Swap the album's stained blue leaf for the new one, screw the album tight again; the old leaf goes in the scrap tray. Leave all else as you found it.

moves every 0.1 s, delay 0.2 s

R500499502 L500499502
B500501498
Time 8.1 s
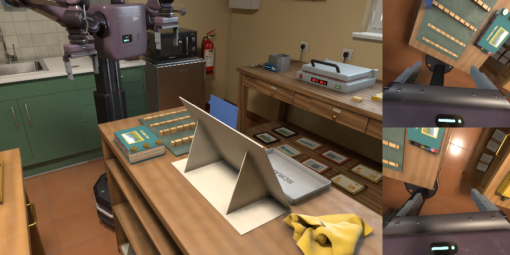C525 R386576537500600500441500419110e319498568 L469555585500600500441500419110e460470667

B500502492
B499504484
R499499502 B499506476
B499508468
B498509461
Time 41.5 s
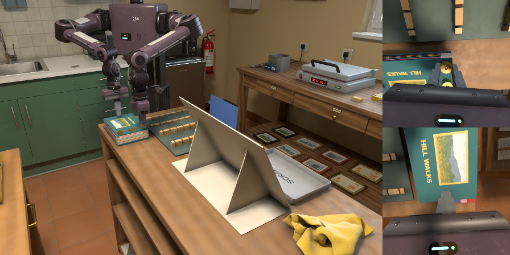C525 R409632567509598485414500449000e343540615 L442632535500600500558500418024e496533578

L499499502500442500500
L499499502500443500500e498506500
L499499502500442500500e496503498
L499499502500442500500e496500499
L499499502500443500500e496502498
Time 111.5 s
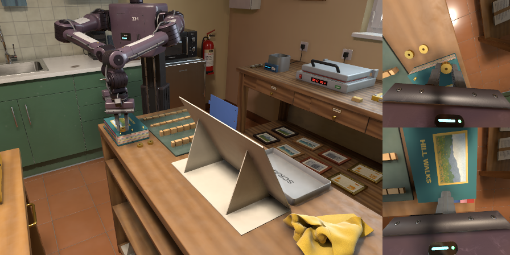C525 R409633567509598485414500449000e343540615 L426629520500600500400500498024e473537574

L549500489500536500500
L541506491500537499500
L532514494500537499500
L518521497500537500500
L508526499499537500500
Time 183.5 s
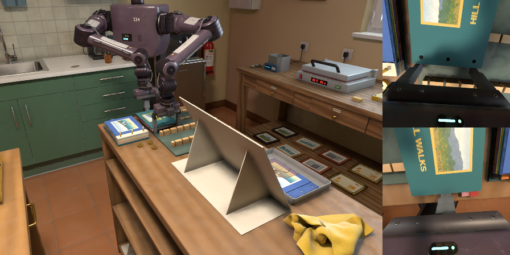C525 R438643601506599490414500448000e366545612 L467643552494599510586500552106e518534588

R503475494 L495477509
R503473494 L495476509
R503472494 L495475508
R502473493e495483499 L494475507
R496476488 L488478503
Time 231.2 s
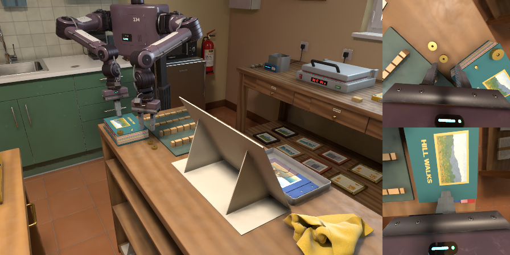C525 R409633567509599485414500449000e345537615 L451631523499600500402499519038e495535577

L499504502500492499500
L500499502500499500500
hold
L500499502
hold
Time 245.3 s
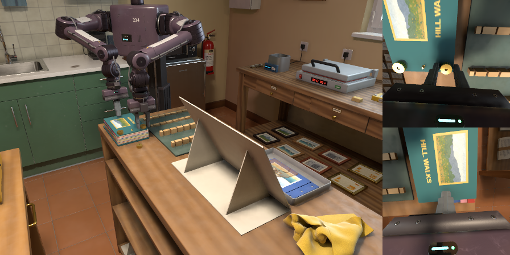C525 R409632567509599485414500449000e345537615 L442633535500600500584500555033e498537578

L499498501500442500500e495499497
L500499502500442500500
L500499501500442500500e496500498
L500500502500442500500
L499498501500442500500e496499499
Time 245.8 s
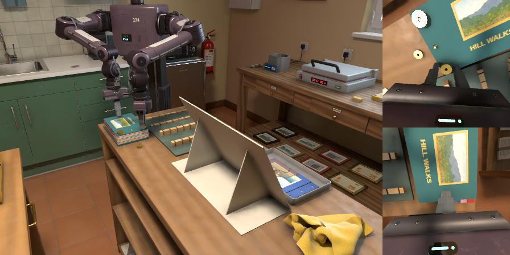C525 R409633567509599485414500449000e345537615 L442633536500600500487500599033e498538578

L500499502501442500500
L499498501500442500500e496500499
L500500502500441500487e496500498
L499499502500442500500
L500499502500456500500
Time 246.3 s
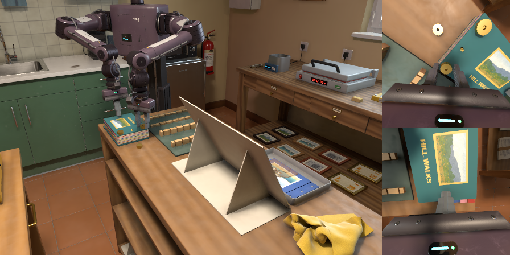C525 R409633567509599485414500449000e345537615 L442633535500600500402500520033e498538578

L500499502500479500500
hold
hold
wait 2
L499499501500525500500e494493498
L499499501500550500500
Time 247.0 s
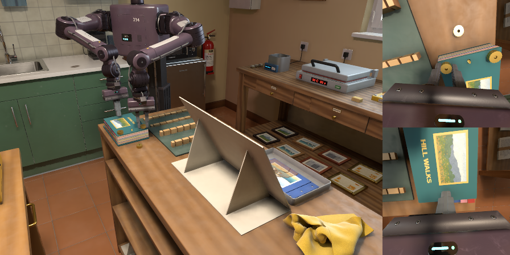C525 R409633567509599485414500449000e345537615 L443633536500600500402500480024e498540578

L499499501500557500500
L499499501500557500500
L499499501500558500500e494489497
L499499501500559500500
L499499502500558500500
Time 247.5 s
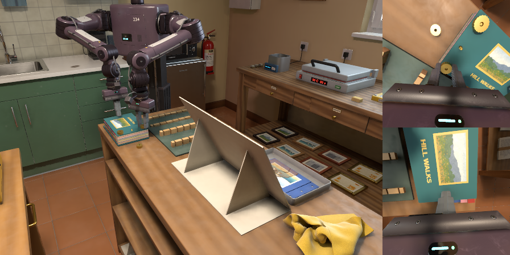C525 R409633567509599485414500449000e345537615 L443633536500600500418500558024e497536577

L499499502499558500500e494488499
L499499502500558500500
L499499502500558500500
L499499502500558500500e495495499
L499499502500558500500
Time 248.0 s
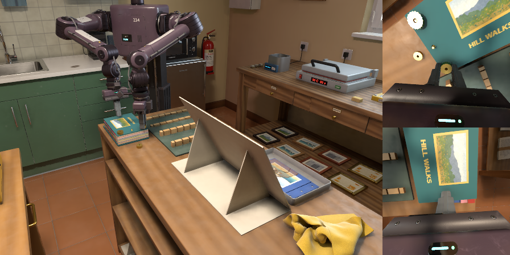C525 R409633567509599486414500449000e345537615 L443633535500600500517500599024e495529577

L499499502500558500500e497501499
L499499502500559500500e499506499
L499499502500558500500
L499499502500558500500e497501499
L499499502500558500500e498504499
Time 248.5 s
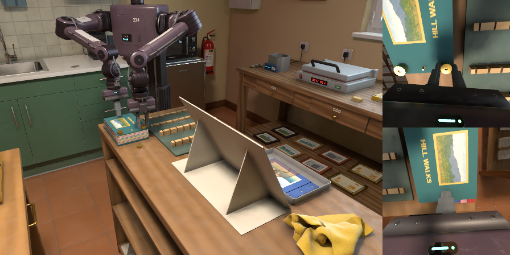C525 R409633567509599485414500449000e345537615 L443633535500600500596500527024e494528577

L499499502500558500500e497502499
L499499502500558500500e498503499
L499499502500558500500
L500499502500558500500e496501499
L500499502500558500500e497503499
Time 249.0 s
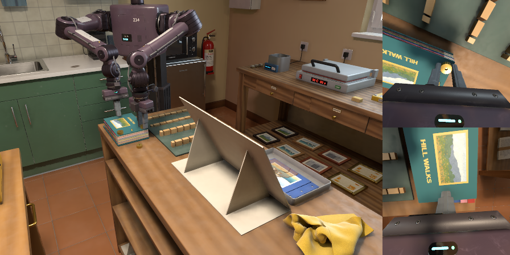C525 R409633567509599485414500449000e345537615 L442633535500600500558500418024e494527577

L500499502500558500500e497501499
L500499502500558500514
L499499502500558500509
L499499502500550500500
L499499501500509500500
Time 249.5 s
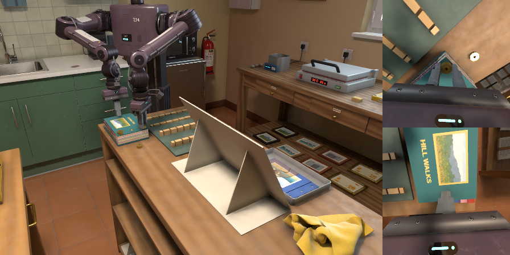C525 R409633567509599485414500449000e345537615 L442633536500600500452500412024e492525577

L499499501500464500500
L501499501500445500500
L501499502500442500500
L500499502500442500500
L499499502500442500500
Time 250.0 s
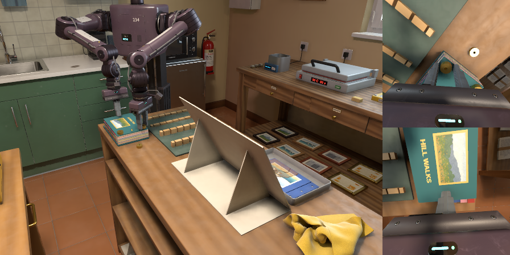C525 R409633567509599485414500449000e345537615 L442633536499600500480500402033e495528577

L499499501500442500500e500510499
L500499501500442500500
L499500502500442500500
L499500502500442499500
L500499501500442499500
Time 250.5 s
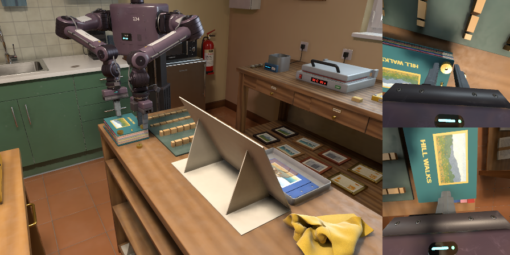C525 R408633567509599485414500449000e345537615 L443633536499600500579500439033e497535577

L500499501500442500500e499508500
L500499502500442500500e498500500
L499498502500442500500
L499498501499442500500e497499499
L500500502500442500500
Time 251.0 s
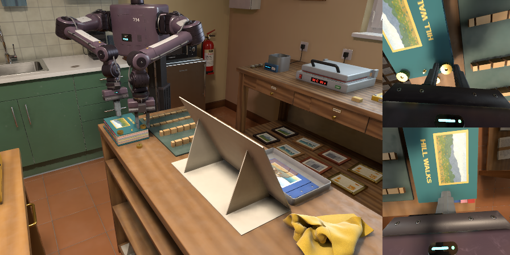C525 R409633567509599486414500449000e345537615 L443633536500600500594500535033e498538578

L499499501500442500500e495501498
L500499501500442500500
L499498502500442500500e495500497
L500500502501442500500e494499497
L499499501500442500500e494498497
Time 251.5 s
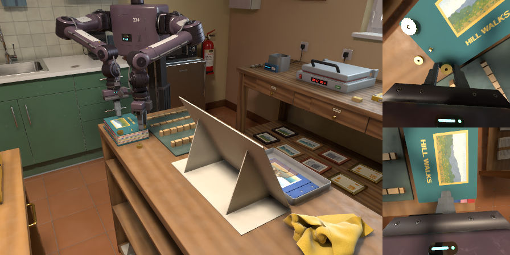C525 R409633567509599485414500449000e345537615 L443633535500600500498500600033e498538578

L500498502500442500500
L500498502500442500500e497500499
L501500502500442500487
L499499501500442500500e497507499
L500500502500450500500
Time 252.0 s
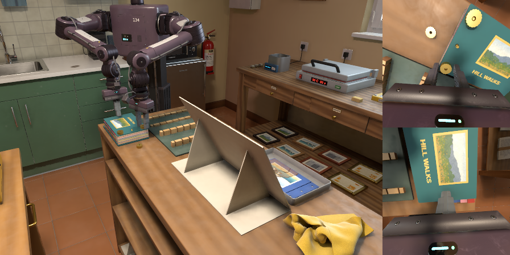C525 R409633567509599485414500449000e345537615 L443633536500600500409500542033e498538578

L499499501500491500500
L499499502500535500500
L499498502500555500500e493490497
L499498502500558500500
L499498502500558500500
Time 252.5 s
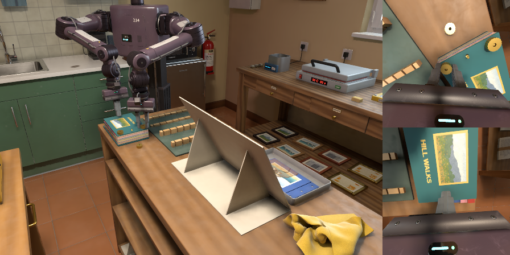C525 R409633567509599485414500449000e345537615 L443633535500600500401500517024e498539578

L499498502500559500500e494489497
L499498502499558500500
L499498502500558500500
L499498502500558500500e491489498
L499498502500558500500
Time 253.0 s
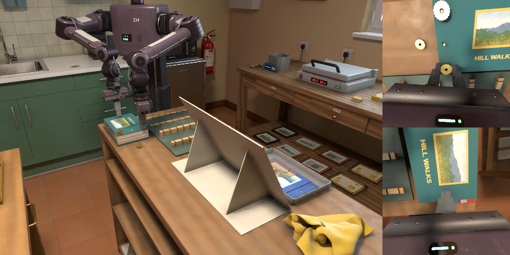C525 R409633567509599486414500449000e345537615 L443633535500600500483500599024e496532577

L499498502500558500500
L499498502500558500500
L499498502500558500500e495497499
L499498502500558500500e497502499
L499498502500558500500e498505499
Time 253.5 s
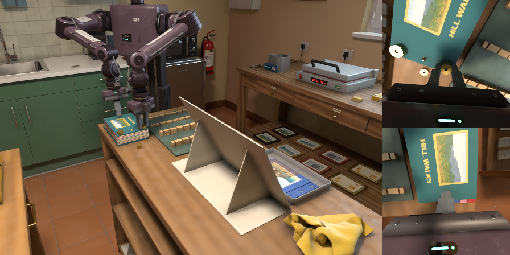C525 R409633567509599485414500449000e345537615 L443633536500600500574500567024e493527577

L499498501500558500500
L499498501500558500500e497501499
L499498501500558500500e498504499
L499498502500558500500
L499498502500558500500e497502499
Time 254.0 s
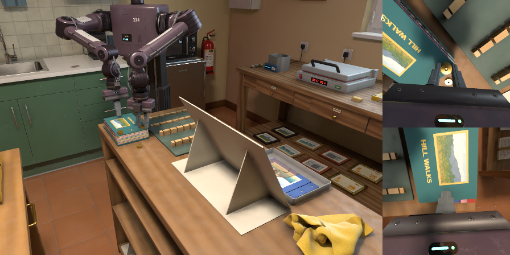C525 R409633567509599485414500449000e345537615 L443633536500600500592500462024e493527577

L499498502500558500500e498504499
L499498502500559500500e496500499
L499498502500558500500e497502499
L499498502500558500515
L499498502500558500509
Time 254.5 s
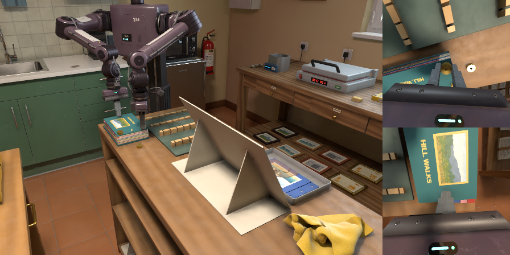C525 R409633567509599486414500449000e345537615 L443633535500600500494500400024e494527577

L499498502500554500500
L499498502500533500500
L500498502500512500500
hold
hold
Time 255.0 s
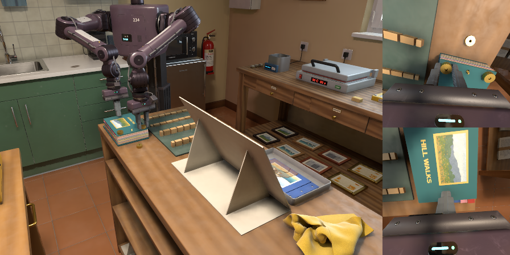C525 R408633567509599485414500449000e345537615 L442633536500600500421499439033e492524577

L500500501
hold
hold
hold
L500499502500475500500
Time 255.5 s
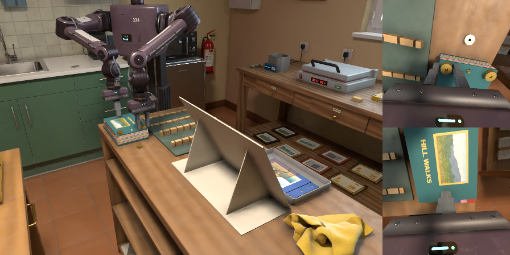C525 R409633567509599486414500449000e345537615 L442633536500600500421500439033e492524577

L500499501500450500500
L500499501500442500500
L499499502500442500500
L500499502500442500500
L500499502500442500500
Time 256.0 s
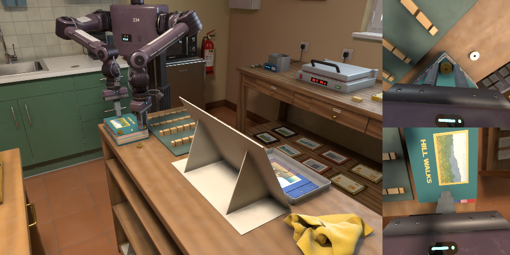C525 R409633567509599485414500449000e345537615 L442633535500600500480500402033e494528577

L500499502500442500500
L499499501500442500500
L499499501500442500500e498508499
L499499502500442500500
L499499502500442500500
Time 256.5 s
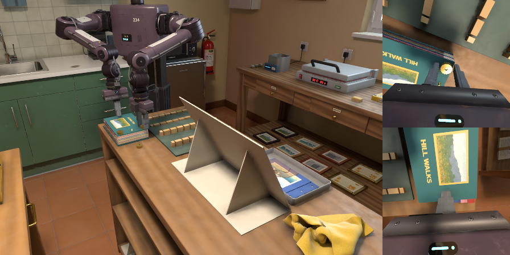C525 R409633567509599485414500449000e345537615 L443633536499600500586500448033e497536577

L500500502500442500500e497504498
L500499501500442500500
L499498501500442500500e495502497
L500499502500442499500
L499499502500442500500e495498498
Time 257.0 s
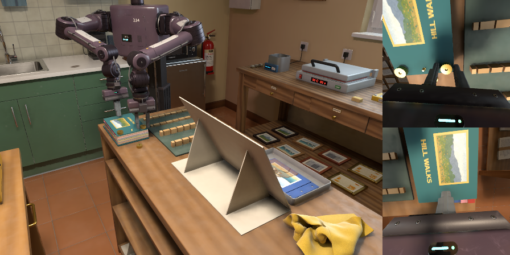C525 R409633567509599485414500449000e345537615 L442633536499600500584501555033e498538578

L500499502500442500500
L500498501500442500500e495500497
L500500502500442500500
L499499501500442500500e495499498
L500499502500442500500
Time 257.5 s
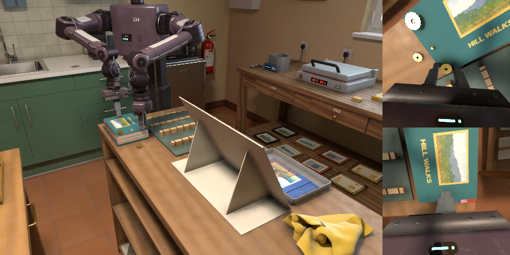C525 R409633567509599485414500449000e345537615 L443633535500600500498500600033e498538578

L499498502500442500500e496498499
R500501501 L500499502500442500500
R500504501 L500499501500442500481e496499499
R499504502 L500500502500442500500
R499502501 L499498501500450500500
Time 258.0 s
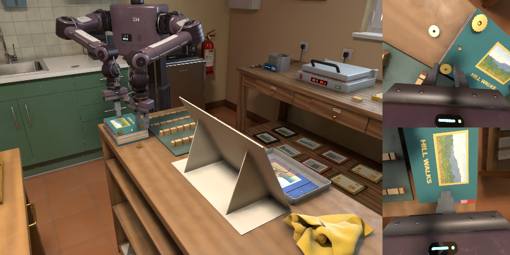C525 R409634567509599486414500449000e345537615 L443633536500600500405500531033e498538578

R499503501 L500499502500491500500e498500500
L500500501500535500500
L499500501500553500500
L499500501500556500500e494489497
L499500501500557500500
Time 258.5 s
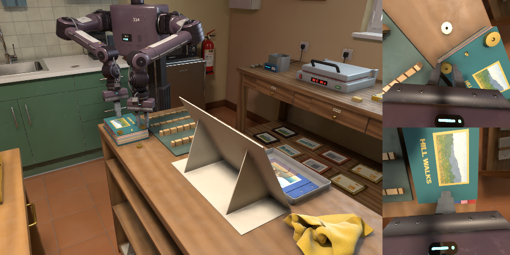C525 R409634567509599485414500449000e345538615 L443633536500600500407500537023e497537577

L499500501500557500500
L499500501500557500500
L499500501500553500500e491489498
L499500502500532500500
L499500502500510500500
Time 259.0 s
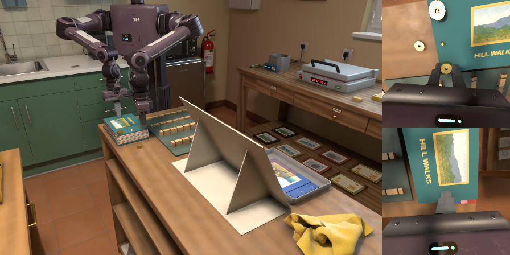C525 R409634567509599485414500449000e345537615 L443633535500600500488500599023e495530577

hold
L499500502500500500500
hold
L499500502500502500500
L499500502500515500500
L499500502500529500500
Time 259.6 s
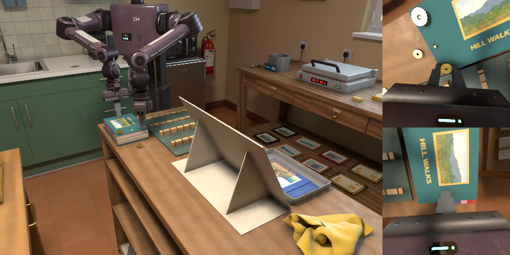C525 R409634567509599486414500449000e345537615 L443633535500600500499500600023e495530577

L499500502500535500500
L499500502500536500500
L499500502500536500500e495501499
L499500502500536500500
L499500502500536500500e497504499
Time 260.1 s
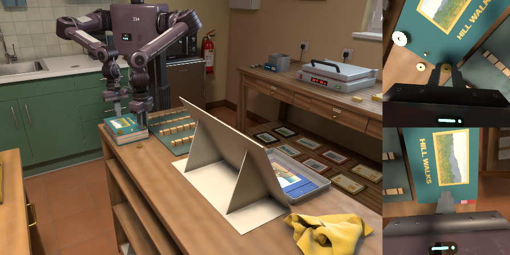C525 R409634567509599486414500449000e345537615 L443633535500600500553500585023e494527577

L499500502500536500500
L499500503500536500500e498503499
L499500503500536500500
L499499503500536500500e497502499
L499499503500536500500e498505499
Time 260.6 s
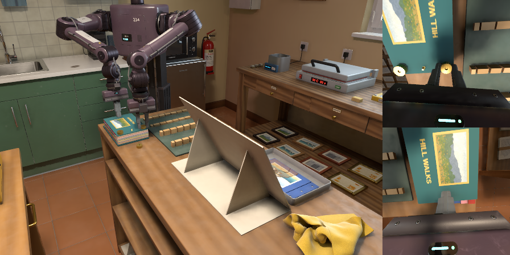C525 R409634567509599486414500449000e345538615 L443633535500600500597500525023e493527577

L499499503500536500500
L500499503500536500500
L500499503500536500500e497503499
L500499503500536500500
L500499503500536500500e497503499
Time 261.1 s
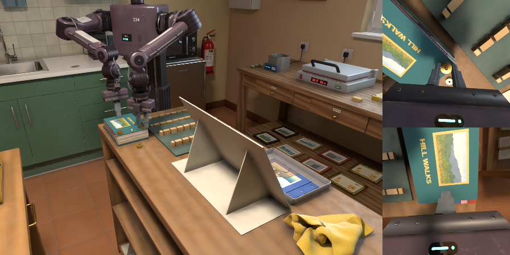C525 R409634567509599486414500449000e345538615 L442633535500600500593500463023e493527577

L500499502500536500500
L500499502500536500500e496501499
L500499502500536500500e498505499
L500499502500536500500
L500499502500536499500e498502499
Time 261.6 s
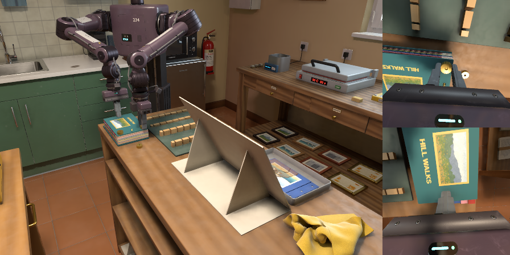C525 R409634567509599486414500449000e345538615 L442633535499600500541500409023e494528577

L500499502500536499500
L500499502500536500500e496501499
L500499502500536500500e497503499
L500499502500536500500
L500499501500536500500
